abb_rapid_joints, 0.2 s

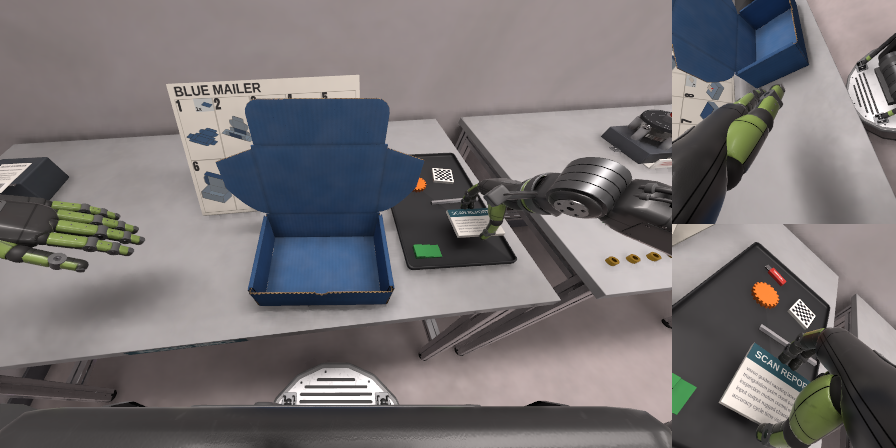R joints 75 80 -79 125 59 -61 48, 440 -313 890, 1 0 -100, 100 8 1, 69, tips 15 4 124, 23 88 125, 6 89 125, -10 42 56, -22 42 51. L joints 129 105 -105 116 116 -98 -50, 271 415 984, -5 13 -99, -34 93 14, 29, tips 55 -104 74, 27 -143 97, 4 -153 102, -17 -145 98, -40 -122 85. Torso joints 353. Base. Head 0 52. Camera 95 0 1314, 62 0 -79, 0 -100 0
T_ROB_R: MoveAbsJ [75.1,79.9,-79.2,124.9,58.8,-60.9,47.9], vmax, fine, tool0;
T_ROB_R: g_MoveTo 69.1;
T_ROB_R: Set_thumb [15.0,4.4,124.4];
T_ROB_R: Set_index [23.4,88.4,125.2];
T_ROB_R: Set_middle [6.4,88.6,125.4];
T_ROB_R: Set_ring [-10.4,42.3,56.1];
T_ROB_R: Set_little [-22.0,41.8,51.4];
T_ROB_L: MoveAbsJ [129.2,104.5,-104.9,115.6,116.1,-97.7,-50.4], vmax, fine, tool0;
T_ROB_L: g_MoveTo 29.2;
T_ROB_L: Set_thumb [55.1,-103.9,74.1];
T_ROB_L: Set_index [26.9,-143.1,97.2];
T_ROB_L: Set_middle [4.0,-153.1,102.4];
T_ROB_L: Set_ring [-17.2,-144.6,97.9];
T_ROB_L: Set_little [-39.8,-122.4,85.1];
Set_torso [352.8];
Set_base [0.0,0.0,0.0];
Set_head [-0.1,52.0];

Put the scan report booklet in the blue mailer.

T_ROB_R: MoveAbsJ [77.3,81.2,-77.2,125.9,65.6,-61.0,40.0], vmax, fine, tool0;
T_ROB_R: g_MoveTo 54.4;
T_ROB_R: Set_thumb [16.1,21.1,124.2];
T_ROB_R: Set_index [22.8,79.7,125.2];
T_ROB_R: Set_middle [6.4,81.0,124.9];
T_ROB_R: Set_ring [-10.6,42.6,55.8];
T_ROB_R: Set_little [-21.3,41.0,52.0];
T_ROB_L: Set_index [26.8,-143.2,97.1];
T_ROB_L: Set_middle [3.4,-152.4,103.0];
